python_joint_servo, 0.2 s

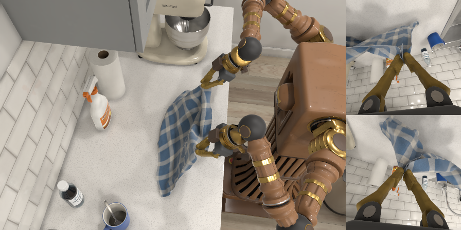R joints 125 8 89 96 90 84 -101, 461 61 243, 56 9 -82, -17 99 0, 1. L joints 104 67 115 119 -95 -99 51, 452 316 241, 57 0 -82, 0 100 0, 2. Torso joints 354. Camera 487 723 1118, 7 -51 -86, -99 -14 0
right.servo_j([2.189, 0.142, 1.557, 1.668, 1.577, 1.462, -1.760])
right.gripper.move(0.001)
left.servo_j([1.821, 1.164, 2.003, 2.083, -1.653, -1.719, 0.882])
left.gripper.move(0.002)
torso.move(0.354)

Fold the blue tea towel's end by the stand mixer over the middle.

right.servo_j([2.266, 0.133, 1.602, 1.630, 1.607, 1.510, -1.777])
right.gripper.move(0.000)
left.servo_j([1.913, 1.140, 2.046, 2.024, -1.599, -1.775, 0.824])
left.gripper.move(0.005)
